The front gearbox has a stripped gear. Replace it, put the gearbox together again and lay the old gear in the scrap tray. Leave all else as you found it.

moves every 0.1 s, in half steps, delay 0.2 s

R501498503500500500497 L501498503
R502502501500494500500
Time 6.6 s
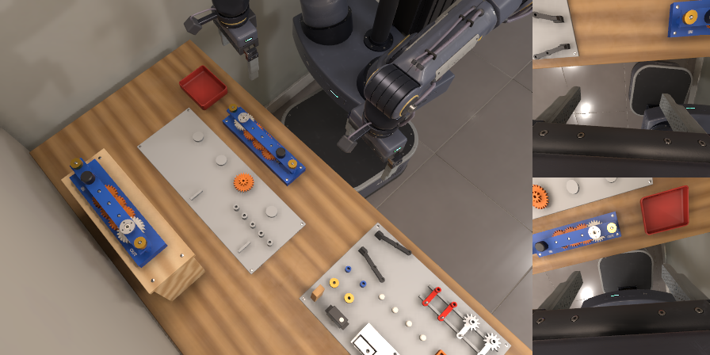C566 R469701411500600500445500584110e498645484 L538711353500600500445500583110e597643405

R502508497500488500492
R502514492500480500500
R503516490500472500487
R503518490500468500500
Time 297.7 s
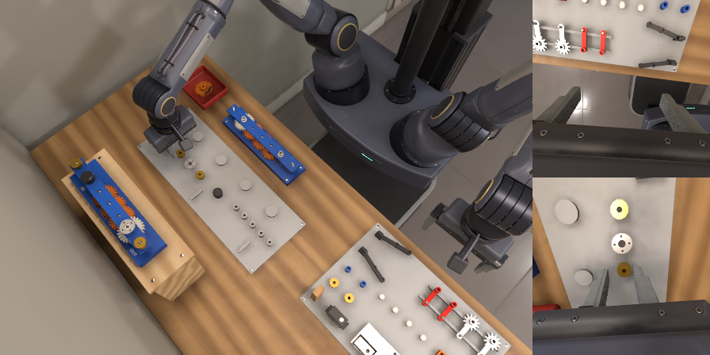C566 R427745375500600500426500433036e472660434 L574711303500600500429500571110e621643365

R502508501
R500504500
hold
hold
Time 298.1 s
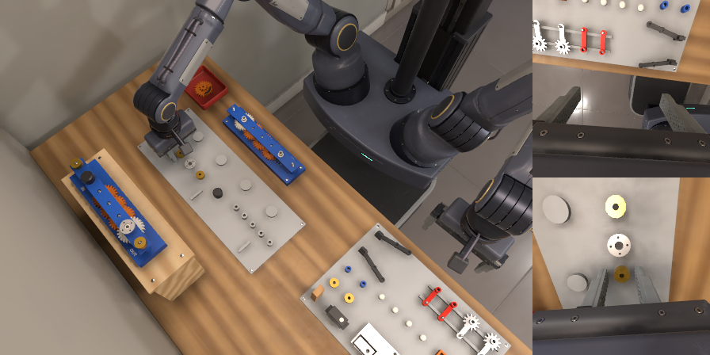C566 R427748375500600500426500433032e471661434 L574711303500600500429500571110e621643365

hold
R501498503500500500494
R503498502
hold
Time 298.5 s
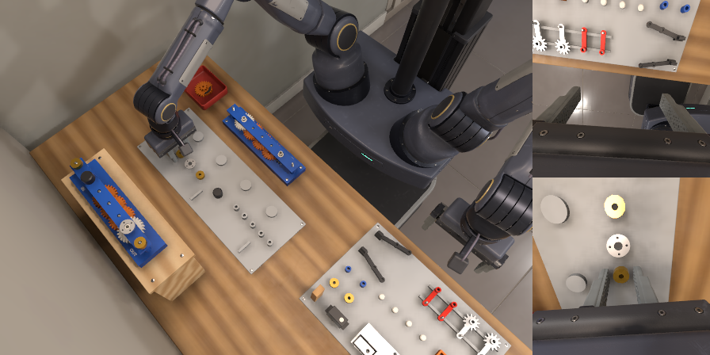C566 R427748375500600500426500433026e471661434 L574711303500600500429500571110e621643365

hold
R502498501500500500490
hold
hold
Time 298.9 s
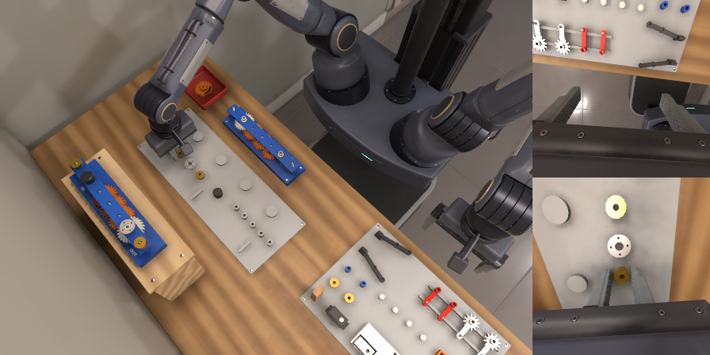C566 R427748375500600500426500433020e471661434 L574711303500600500429500571110e621643365

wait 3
R501484503499492502500
R502470504499482502500
R509462508500472500500
R515466513501468498500
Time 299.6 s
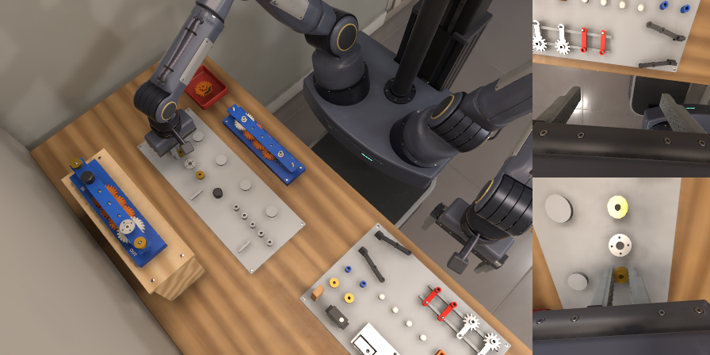C566 R428744375500600499432499427020e472660435 L574711303500600500429500571110e621643365

R522470517500464500500
R529478521500464500500
R533482523500464500500
R533482523500464500500
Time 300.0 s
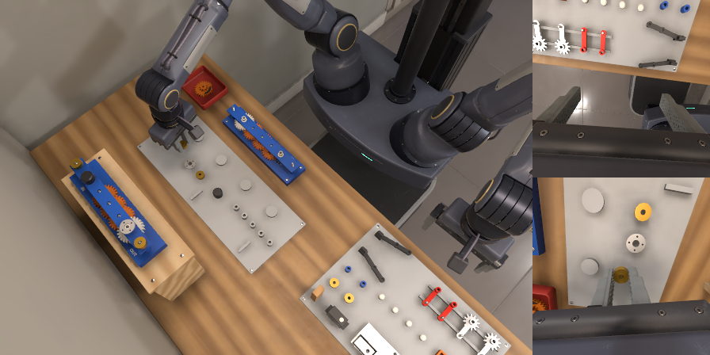C566 R432739378500600500450500414020e475657440 L574711303500600500429500571110e621643365

R530482524500464500500
R533482523500464500500
R533484523501466498500
R533482523501464498500
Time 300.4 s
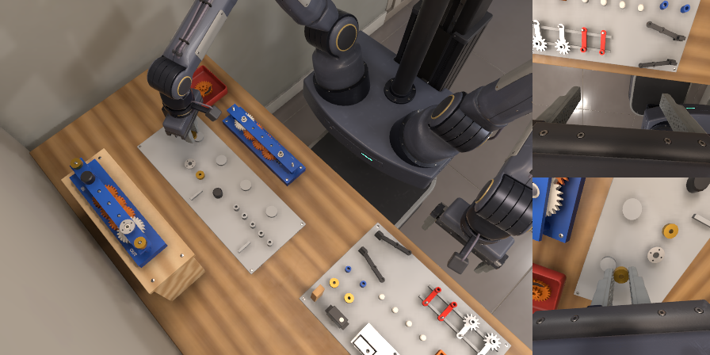C566 R438736383500600500474500403020e479653446 L574711303500600500429500571110e621643365

R532482525500464500500
R532482525500464500500
R532482525500464500500
R532484525500464500500
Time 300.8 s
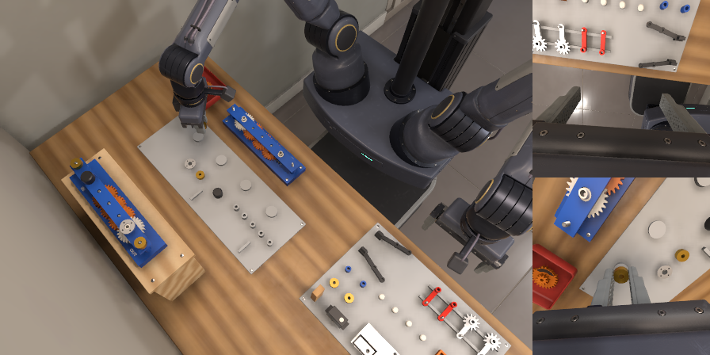C566 R446732389500600500503500400020e483650452 L574711303500600500429500571110e621643365

R537488528500466500500
R545492535500464500500
R550496541500464500500
R552498542501466498500
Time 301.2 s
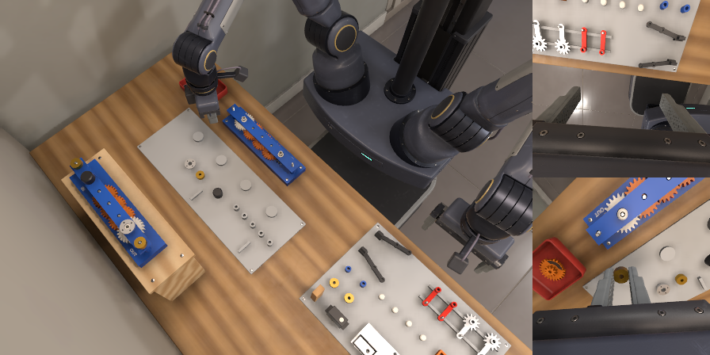C566 R452730394500600500526500403020e489647459 L574711303500600500429500571110e621643365

R543500534501474498500
R530500524500482500500
R515504513
R506508506
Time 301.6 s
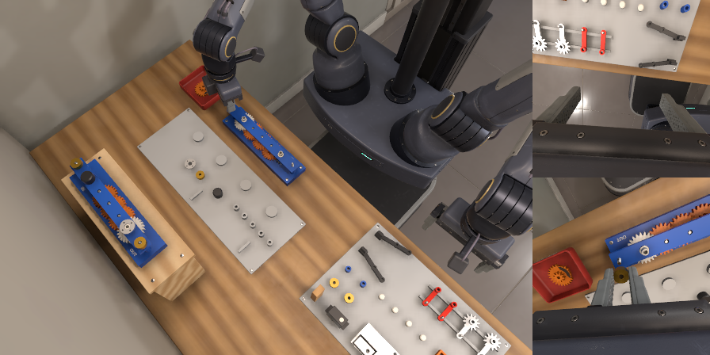C566 R461730401500600500544500410020e497645465 L574711303500600500429500571110e621643365

R502508501
R502504501500500500500
hold
hold
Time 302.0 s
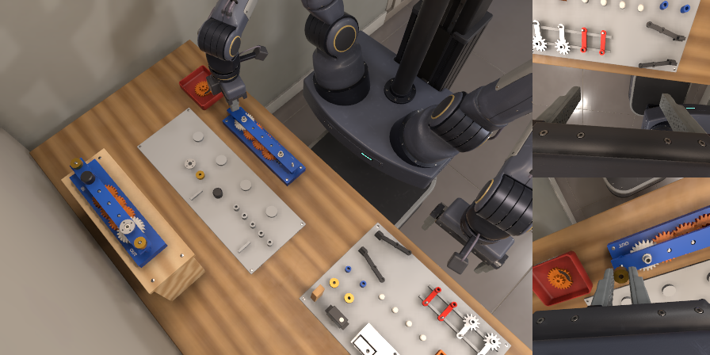C566 R462732401500600500545500411020e497645465 L574711303500600500429500571110e621643365

hold
R499502502
R499504502
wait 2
R502500501
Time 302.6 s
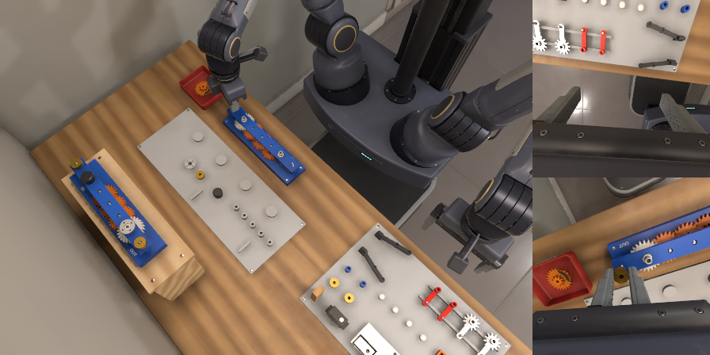C566 R461733401500600500545500411020e496645465 L574711303500600500429500571110e621643365

R502502501
R502504501
R501504503
R501504503
R500504500
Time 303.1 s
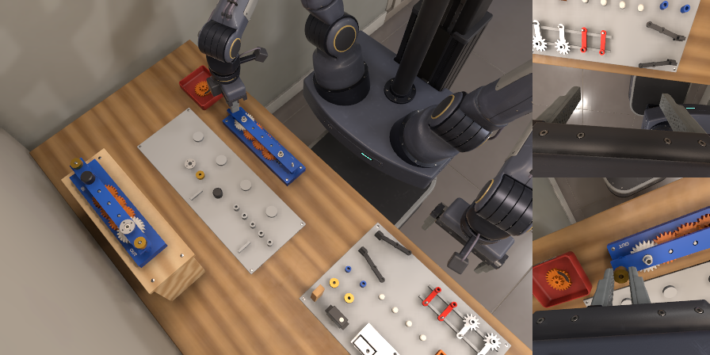C566 R462733401500600500545500411020e496645465 L574711303500600500429500571110e621643365

R500504500
hold
R502502501
R502504501
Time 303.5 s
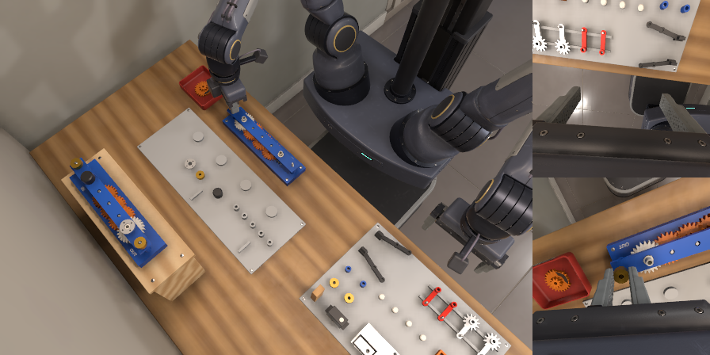C566 R461734401500600500545500411020e496645465 L574711303500600500429500571110e621643365

R502504501
R501504503
R501504503
hold
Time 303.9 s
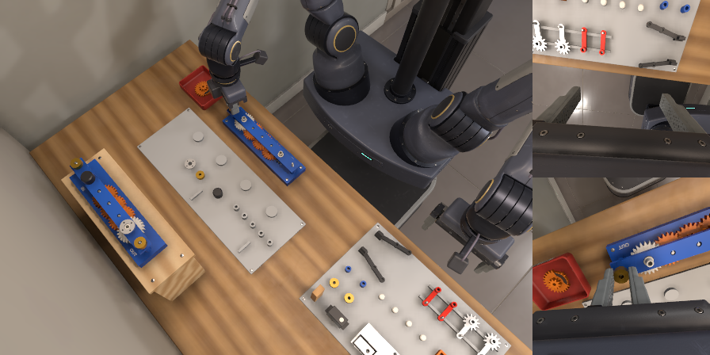C566 R461735401500600500545500411020e495645464 L574711303500600500429500571110e621643365

R502504501
hold
R501498503
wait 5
R502500501500544500500
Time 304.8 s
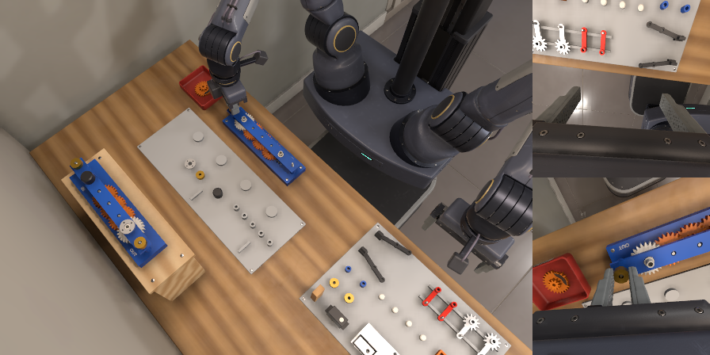C566 R461736401500600500545500411020e495645464 L574711303500600500429500571110e621643365

R501500503500590500500
R502500501500612500500
R502498501500612500500
R502498501500612500500
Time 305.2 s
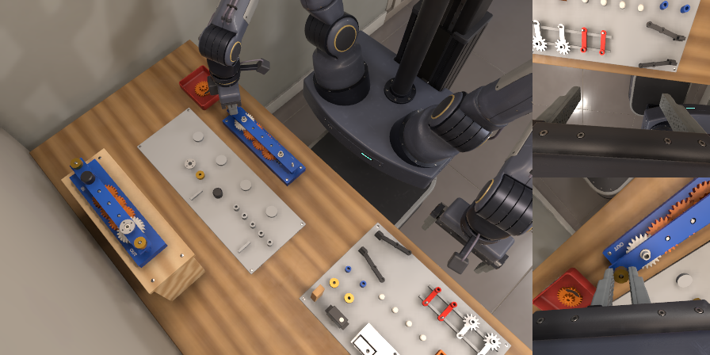C566 R461736401500600500487500401020e496645464 L574711303500600500429500571110e621643365

R502498501500612500500
R502498501500610500500
R502498501500612500500
R500498500500612500500
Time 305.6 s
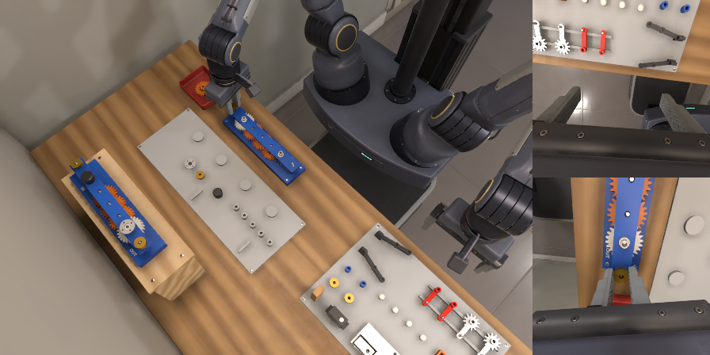C566 R461736401500600500425500434020e496645464 L574711303500600500429500571110e621643365

R500500500500614500500
R500500500499610502500
R500500500499612502500
R499500502500614500500
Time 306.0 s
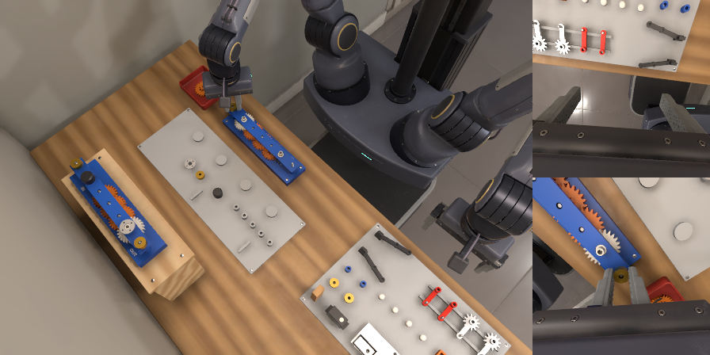C566 R462736401500600500400500507020e497644463 L574711303500600500429500571110e621643365

R499500502500612500500
R499500502499610502500
R499500502499610502500
R499500502499612502500
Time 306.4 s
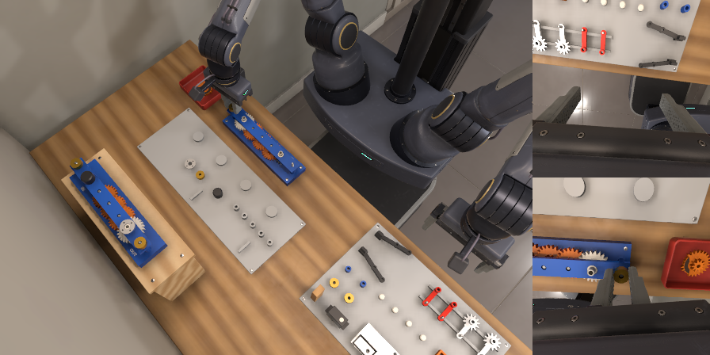C566 R462736401500600500436500577020e497644462 L574711303500600500429500571110e621643365

R499500502500612500500
R499500502500614500500
R499498502499610502500
R499498502499612502500
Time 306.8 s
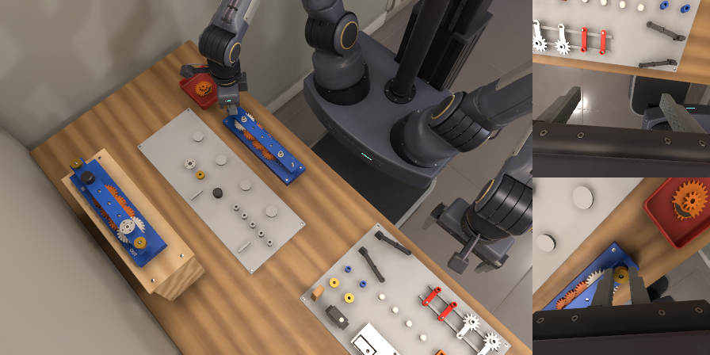C566 R462736401500600500511500599020e498644462 L574711303500600500429500571110e621643365

R499498502500612500500
R499500502500614500500
R499500502499612502500
R499500502499614502500
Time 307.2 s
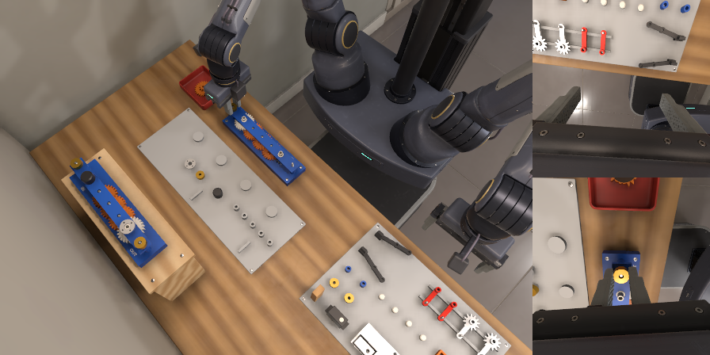C566 R462736401500600500579500561020e498644462 L574711303500600500429500571110e621643365

R499498502500604500500
R499498502500568500500
hold
R501498503500504500500
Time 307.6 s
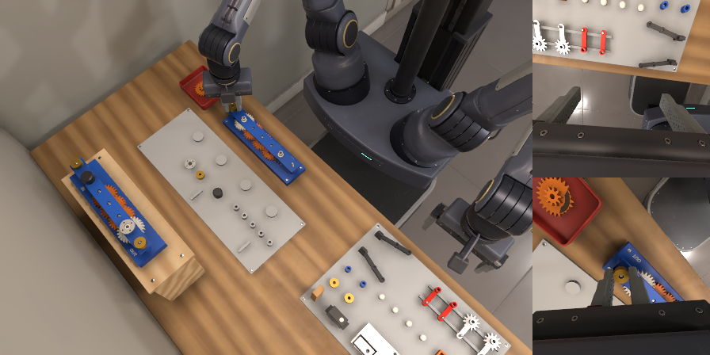C566 R462736401500600500600500496020e499643461 L574711303500600500429500571110e621643365

hold
hold
R501498503502500501514
R501498503502500501510
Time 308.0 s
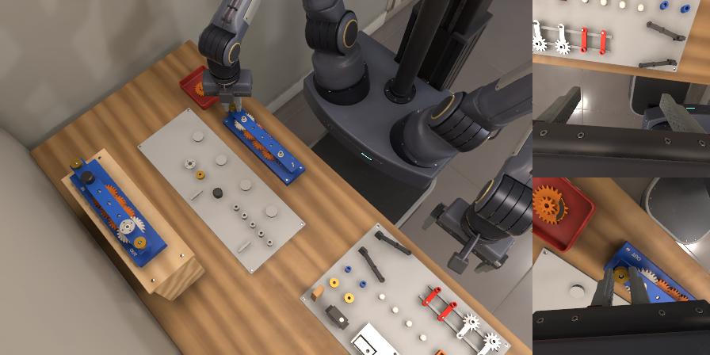C566 R462736401500600500600500494020e499643461 L574711303500600500429500571110e621643365

hold
hold
R502500501499492502500
R502500501499454502500
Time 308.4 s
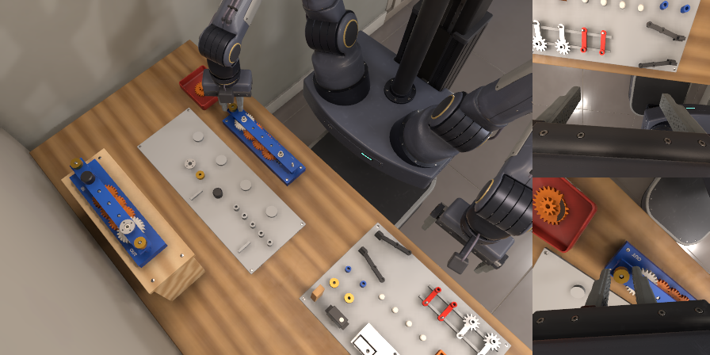C566 R461736401500600501600500494030e499643461 L574711303500600500429500571110e621643365

R502500501500414500500
R502498501501392498500
R502498501500388500500
R502498501500390500500
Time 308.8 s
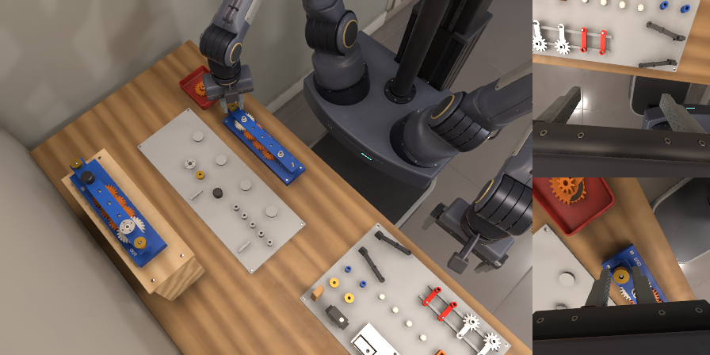C566 R461736401499600501590500544030e498643461 L574711303500600500429500571110e621643365

R501500503500390500500
R499500502500388500500
R501498503500386500500
R502498501500386500500
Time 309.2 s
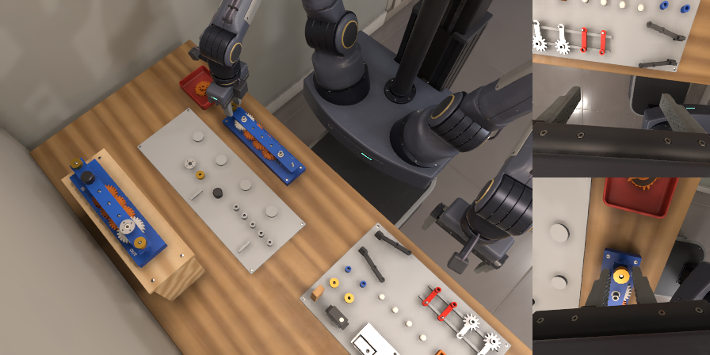C566 R461736401499600500522500598030e498644462 L574711303500600500429500571110e621643365

R502498501500386500500
R501500503500390500500
R501500503502386501500
R501500503502388501500
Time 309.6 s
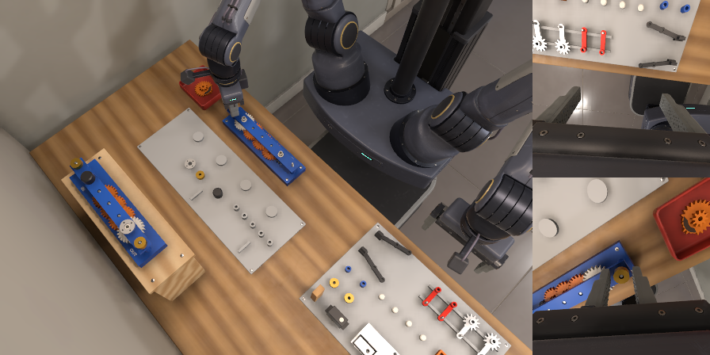C566 R461736401500600499445500583030e498644463 L574711303500600500429500571110e621643365

R502498501500388500500
R500498500500390500500
R500498500500386500500
R502500501500388500500
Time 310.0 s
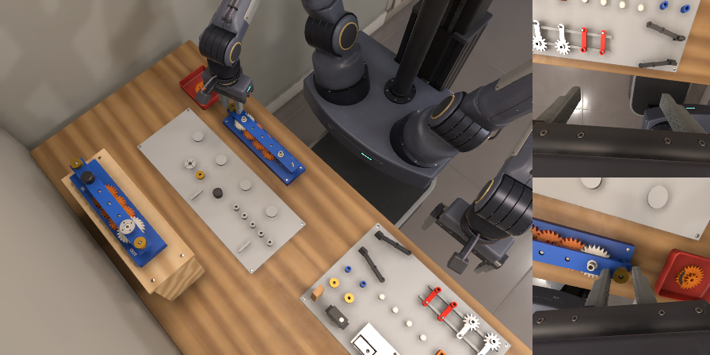C566 R461736401500600499404500527030e497644463 L574711303500600500429500571110e621643365

R501498503500388500500
R501498503500388500500
R502498501500390500500
R502500501500388500500
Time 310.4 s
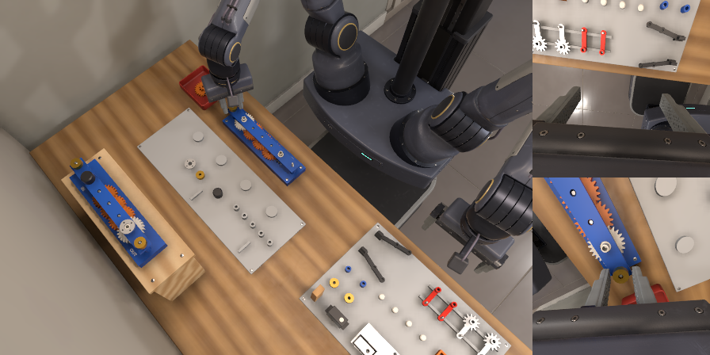C566 R461736401500600500414500450030e496644463 L574711303500600500429500571110e621643365

R502500501500388500500
R501500503500386500500
R502498501499386502500
R502498501499390502500
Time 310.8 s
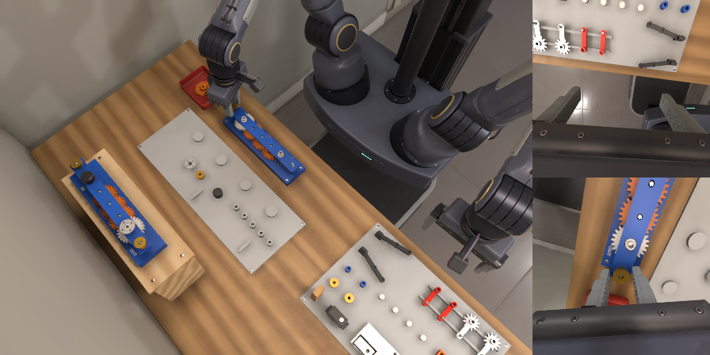C566 R461736401501600500477500403030e496645463 L574711303500600500429500571110e621643365

R502498501500394500500
R501500503500434500500
R501498503500474500500
R502498501
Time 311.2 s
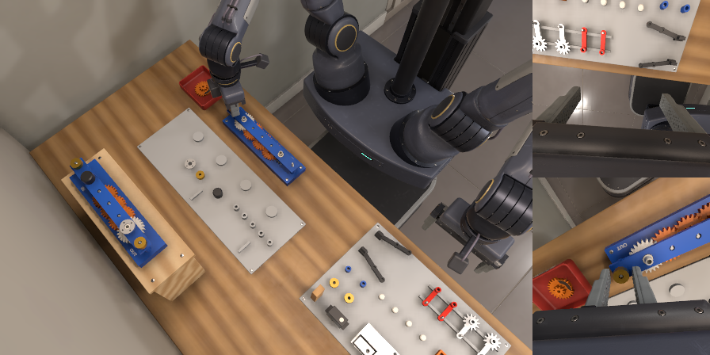C566 R462736401500600500545500411030e495645464 L574711303500600500429500571110e621643365

hold
hold
R501498503500500500487
hold
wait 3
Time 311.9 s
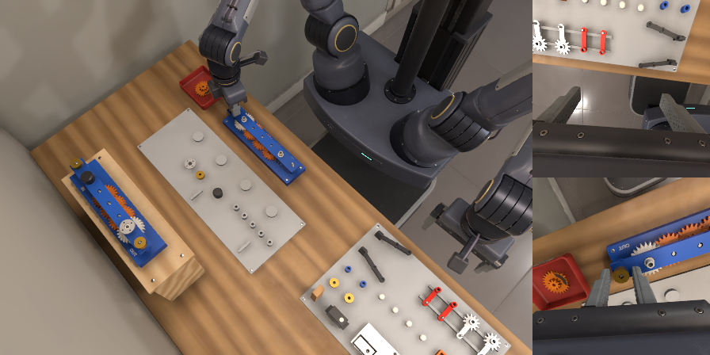C566 R462736401500600501545500411030e495645464 L574711303500600500429500571110e621643365

hold
R502500501500508500500
R502500501500546500500
R502500501500586500500
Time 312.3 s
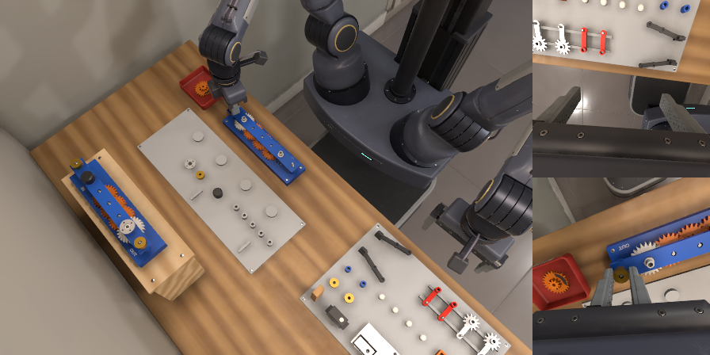C566 R462736401500600500545500411021e495645464 L574711303500600500429500571110e621643365

R501500503499608502500
R501500503499610502500
R501500503500610500500
R500500500498612499500
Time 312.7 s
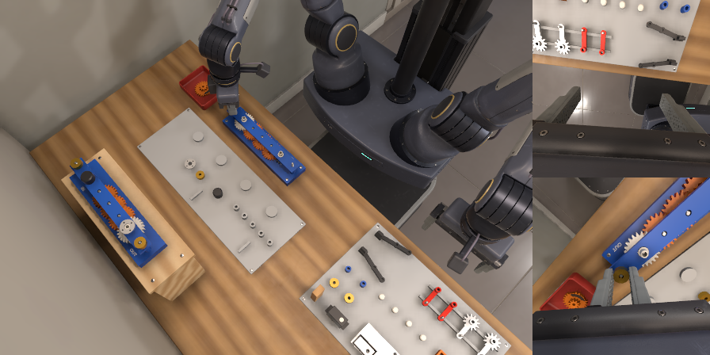C566 R462736401500600500477500403021e496645464 L574711303500600500429500571110e621643365

R500500500500614500500
R500500500500614500500
R500500500500612500500
R500500500499612502500
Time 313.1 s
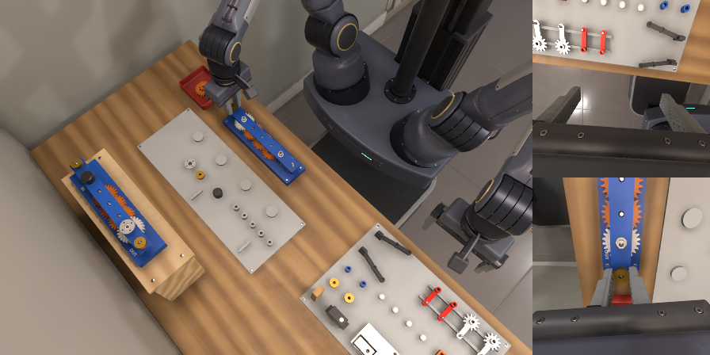C566 R462736401500600500419500441021e496644463 L574711303500600500429500571110e621643365

R500500500499612502500
R499500502497612501500
R499500502498612499500
R499500502500612500500
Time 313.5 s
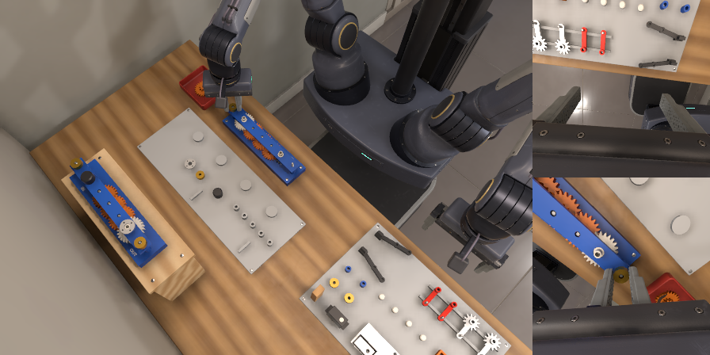C566 R461736401500600500402500517021e497644463 L574711303500600500429500571110e621643365

R499500502500612500500
R499500502499612502500
R499500502499612502500
R499500502500612500500
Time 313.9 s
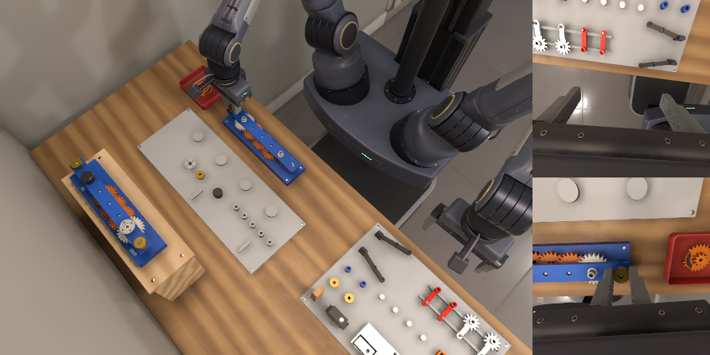C566 R461736401500600500445500583021e498644462 L574711303500600500429500571110e621643365

R499500502500612500500
R499500502500610500500
R499500502499614502500
R499500502499614502500
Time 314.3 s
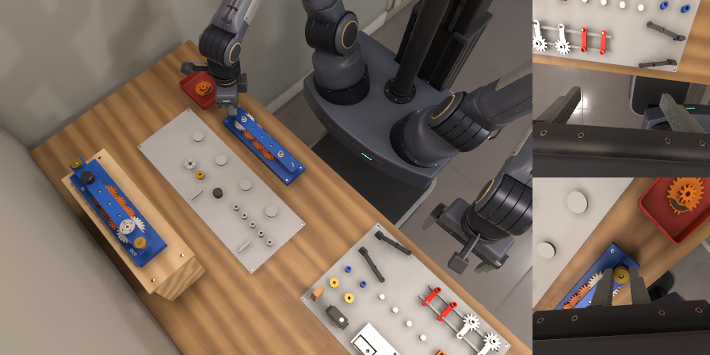C566 R461736401500600500521500598021e498644462 L574711303500600500429500571110e621643365

R499500502500610500500
R499500502500610500500
R499500502500610500500
R499500502499606502500
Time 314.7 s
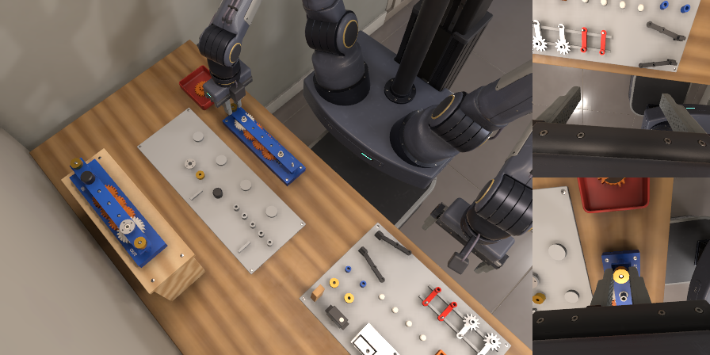C566 R462736401500600500585500552021e499643461 L574711303500600500429500571110e621643365

R499500502499566502500
R499500502500526500500
hold
hold
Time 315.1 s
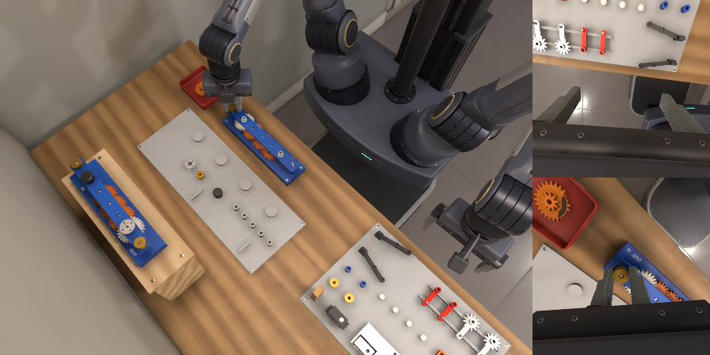C566 R462736401500600500600500495021e499643461 L574711303500600500429500571110e621643365

R499500502499498502514
R499500502499498502509
hold
hold
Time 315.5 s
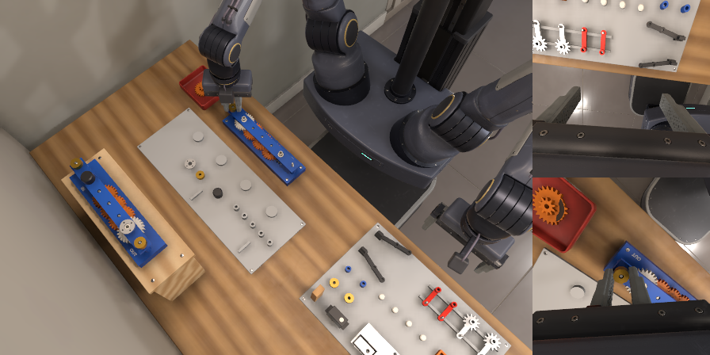C566 R462736401500600500600500494021e499643461 L574711303500600500429500571110e621643365

hold
hold
R502500501500492500500
R502498501500456500500
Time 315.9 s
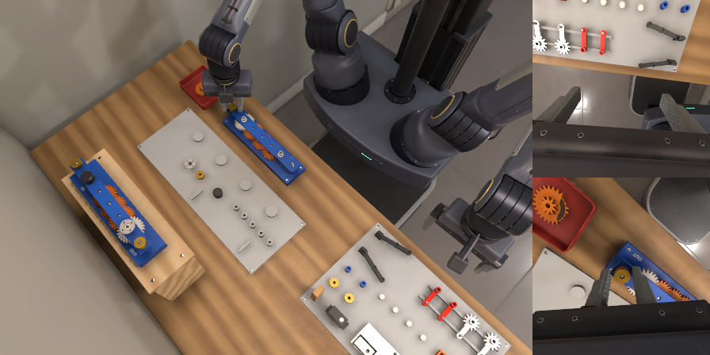C566 R461736401500600500600500494030e499643461 L574711303500600500429500571110e621643365

R502498501500414500500
R502498501500392500500
R502498501500388500500
R501498503500388500500
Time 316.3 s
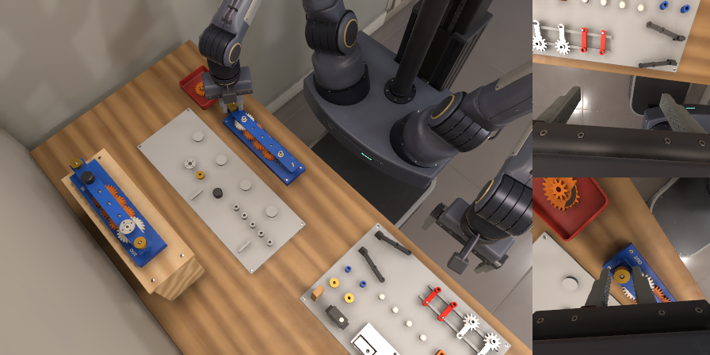C566 R461736401500600500590500544030e499643461 L574711303500600500429500571110e621643365

R501498503500386500500
R501500503500388500500
R502500501500388500500
R502500501502388501500
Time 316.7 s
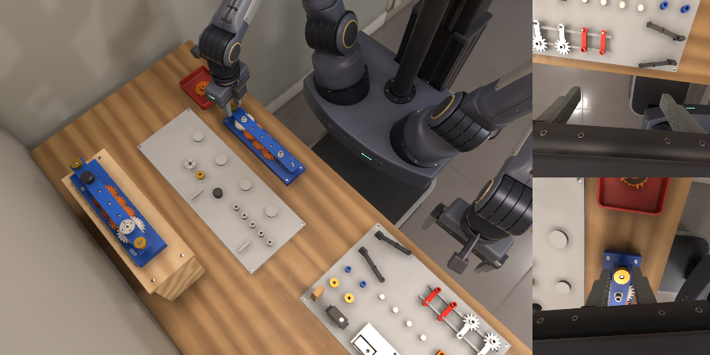C566 R461736401499600500531500595030e498644462 L574711303500600500429500571110e621643365

R502498501502386501500
R501498503500386500500
R501498503500388500500
R501500503500388500500
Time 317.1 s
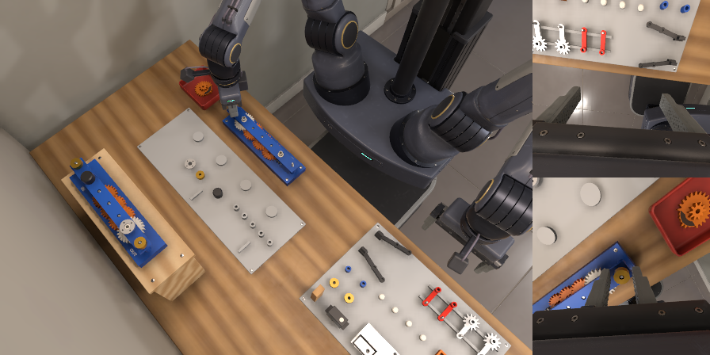C566 R461736401499600500453500588030e498644462 L574711303500600500429500571110e621643365

R502500501500390500500
R502500501500390500500
R502498501500390500500
R501498503500386500500
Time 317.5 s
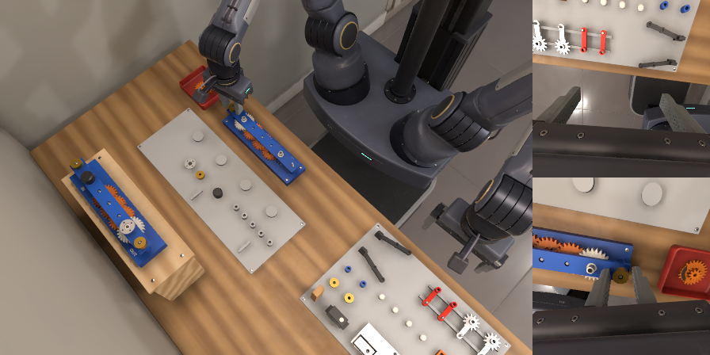C566 R461736401500600499404500528030e497644462 L574711303500600500429500571110e621643365

R501498503500388500500
R502500501500390500500
R502500501499386502500
R500498500499388502500
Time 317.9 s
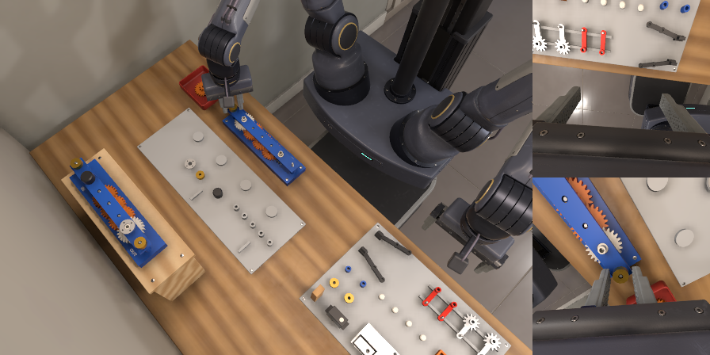C566 R461736401501600500414500449030e497644463 L574711303500600500429500571110e621643365

R501498503500388500500
R501498503500386500500
R502498501500388500500
R502498501500388500500
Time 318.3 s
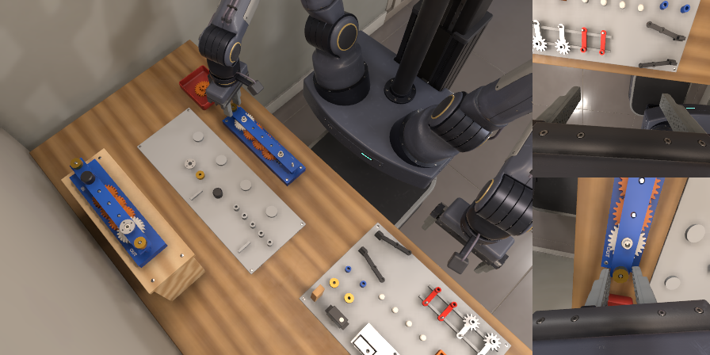C566 R461736401501600500467500406030e496645463 L574711303500600500429500571110e621643365

R500500500500396500500
R499500502499434502500
R502498501499472502500
hold
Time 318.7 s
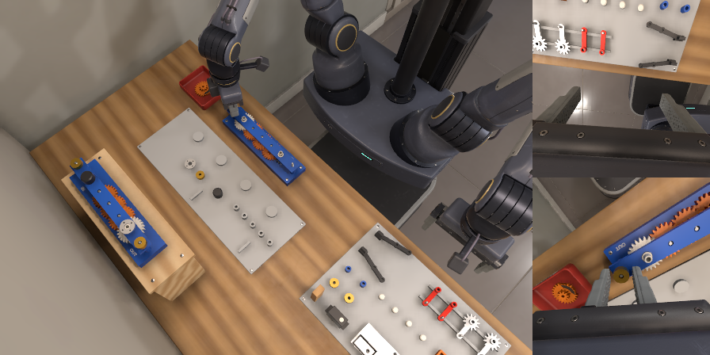C566 R461736401501600500541500409030e495645464 L574711303500600500429500571110e621643365

hold
R501500503500502500487
hold
hold
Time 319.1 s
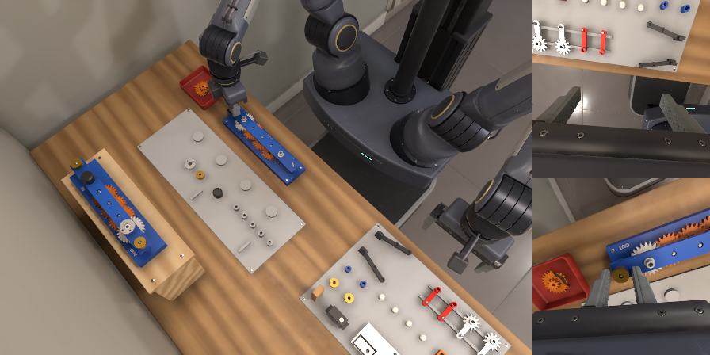C566 R461736401500600500545500411030e496645464 L574711303500600500429500571110e621643365

hold
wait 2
R501498503500508500500
R499498502500544500500
R499498502500586500500
